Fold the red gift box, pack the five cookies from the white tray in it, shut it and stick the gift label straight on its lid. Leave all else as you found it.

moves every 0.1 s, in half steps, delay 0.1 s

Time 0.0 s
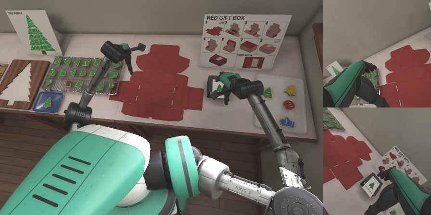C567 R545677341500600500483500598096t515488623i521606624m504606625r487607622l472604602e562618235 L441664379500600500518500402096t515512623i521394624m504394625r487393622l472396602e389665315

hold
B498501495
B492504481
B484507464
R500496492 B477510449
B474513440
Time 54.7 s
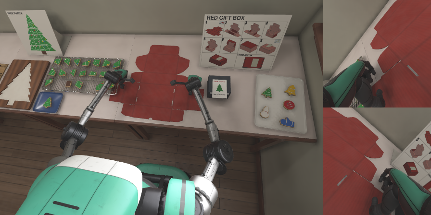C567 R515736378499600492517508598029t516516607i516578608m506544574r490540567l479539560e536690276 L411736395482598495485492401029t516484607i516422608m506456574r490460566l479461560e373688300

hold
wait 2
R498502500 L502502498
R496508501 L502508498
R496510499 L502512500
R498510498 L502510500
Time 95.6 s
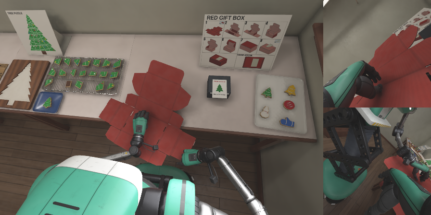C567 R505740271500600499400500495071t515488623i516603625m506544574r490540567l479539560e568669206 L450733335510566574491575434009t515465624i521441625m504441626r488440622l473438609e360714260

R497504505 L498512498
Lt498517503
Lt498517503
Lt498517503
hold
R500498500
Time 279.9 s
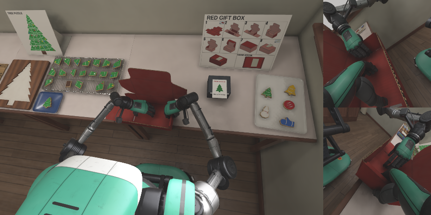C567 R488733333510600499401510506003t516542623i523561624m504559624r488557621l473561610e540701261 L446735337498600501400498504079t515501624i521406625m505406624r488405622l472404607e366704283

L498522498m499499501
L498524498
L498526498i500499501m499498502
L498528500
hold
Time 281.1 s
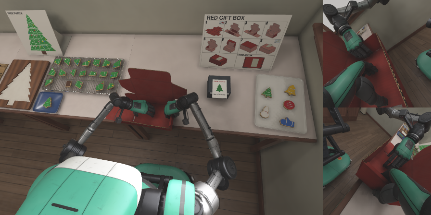C567 R488733333510600500401510506003t516542623i522561624m504559624r488557621l473561610e540701261 L446735337501600501400501505079t515501625i521406626m504407625r488405622l472404607e366704283

R502500500507500503500
R502500500509498505500 Li500501500m498493502
R502500500511498504500 Lt500498499
R502500500511500506500
R502500498511500506500 Lm497492502
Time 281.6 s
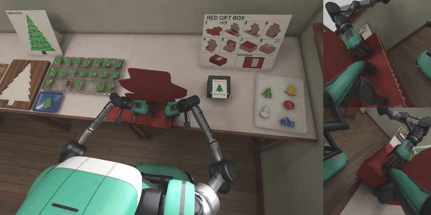C567 R488733333506599508400505507003t516542623i523561624m504560624r488558621l473561610e542702257 L446735337501600501400501505080t515501624i521405625m504407625r488405622l472404607e366704283

R502500498511498504500
R502498498511498504500 L498530500m497492502
R502498500511498506500
R502498500511498506500i497478490m501490495 Lm497491502
R502498498511500504500 Lt501498501
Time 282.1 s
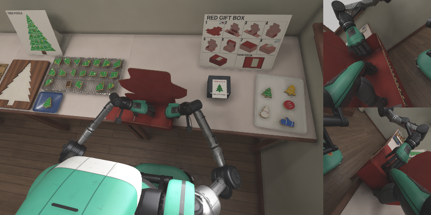C567 R488733332501598518400500506003t515542623i520561624m504560624r487558621l473561610e544703251 L446735337501600501400501505080t515501624i521405625m504407625r488405622l472404607e365704283

R500498500513500504500
R500498502513498502500
R500498502513498502500 L498530500m497490502
R500498502513500502500
R502496502514500502500 Lm497489502
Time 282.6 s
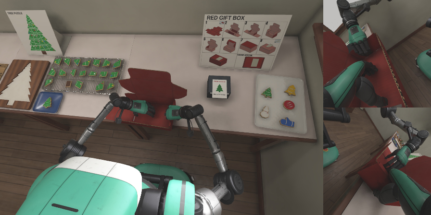C567 R488733332499596527400498506003t514542623i516560624m504560624r487558621l473561610e545704247 L446735337501600501400501505079t515501624i521405625m504407625r488405622l472404607e365704283

R502496502514500502500
R502498502513500504500
R502498502515498504500 Lm497489502
R502498500516498501500 Lm497488502
R502498500516498501500
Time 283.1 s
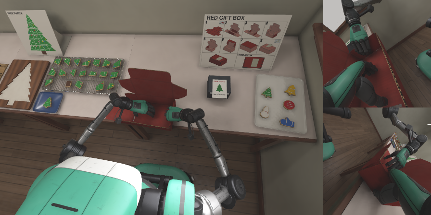C567 R488733332498593538400496505003t515542623i516560624m504559624r487558621l473561610e547704242 L446735337501600501400501505079t515501624i521405625m504407625r488405622l472404607e365704283

R502500500517498503500i503477489m500488494l500498500
R502500500519498503500 Lm497488502
R502502498518498501500t499534481i501478490
R503504495518498501500i496481491m501491495
R503506495514498502500 Lm496488502
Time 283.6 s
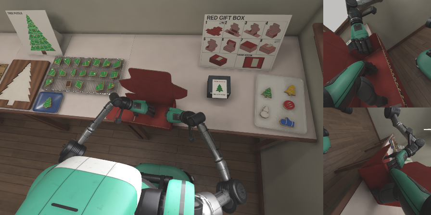C567 R488732333496589546400494504003t519541624i525559624m503558624r488557621l473559610e547705239 L446735337501600501400501505079t515500625i521405625m505406625r488405622l472404607e365704283

R502506498512498500500t495536479i497480491 Lt502500500
hold
R502508498 Lt502501500
R502508498510496500500 L498530500
Lt502501500
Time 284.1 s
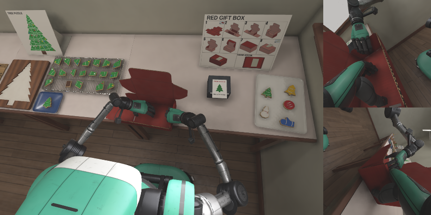C567 R488732332496588548400493505003t519541624i523559624m504558624r488557621l473559610e548705237 L446735337501600501400501505079t515499625i521405625m504405626r488405622l472404607e365704282

R502502502500500500500 Lt502502500m496489501
Rt494536479i497481491
hold
hold
Lm496489500
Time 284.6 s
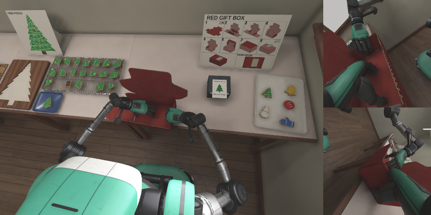C567 R489732332497588547400493505003t519541624i522560624m504558624r488557621l473559610e548705237 L446735337501600501400501505080t515500625i521405625m504405626r488405622l472404607e365704282

hold
R500504502
R500510502 Lt502502500
R502516502
R502522502 Lm496490501
R502526502
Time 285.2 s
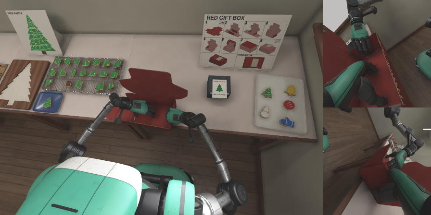C567 R489732332496588547400493505003t518541624i522559624m504558624r488557621l473559610e548705237 L446735337501600501400501505080t515501625i521405625m504405625r488405622l472404607e365704283

R502530502
R503534504t503538476i498482492m501492496 L499530504
hold
R502536502 Lm498491502
hold
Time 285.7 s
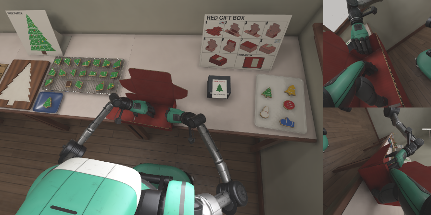C567 R489732332496588547400493506003t519541623i523559624m505558624r488557621l473559610e548705237 L446735336501600502400501505081t515501625i521405625m503404625r488405622l472404607e366704283

hold
Lt501500500
Lt501500499m498492501
hold
Lm498492502
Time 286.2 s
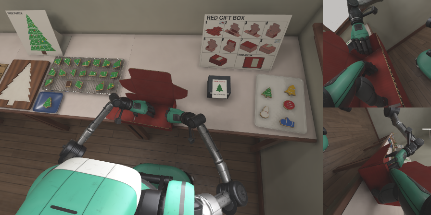C567 R489732332497588547400493506003t519541623i523559624m505558624r488557621l473559610e548705237 L446735337501600502400501505081t515501624i521405625m504404625r488405622l472404607e365704282

Lt501500500
Lm498493502
L500532502
Lt500499501
R500538502t502535479i497483493m500492497
R500540502t501533481i497485494m500493497 L499532504m499493502
R500542502t501531483r500497499 L499532504
Rt501530484i500486495m500494498
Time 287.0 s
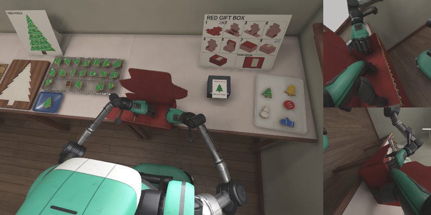C567 R489732332497588547400493506003t519541623i520560624m504559624r488557621l473559610e547705237 L446735337501600502400501504081t515502624i521405625m504405625r488405622l472404607e365704282

R501542504506498499500 Lt500498500
Rt501529485i500487495 Lm499494502
hold
R500542502506496499500
Rt501528486
R502544502508498499500 Lt500497501
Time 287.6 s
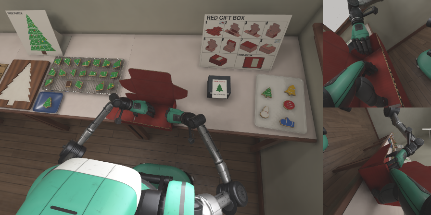C567 R489733332496588547400493506003t518541623i520559624m504558624r487557621l473559610e548705237 L446735337501600502400501504081t515502624i521405625m504405625r488405622l472404607e365704282

hold
hold
R501542504 Lm499495502
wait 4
R502544502 Lt499497500
Lm499496502
hold
Lt499496500
hold
R501542504 Lt499496500
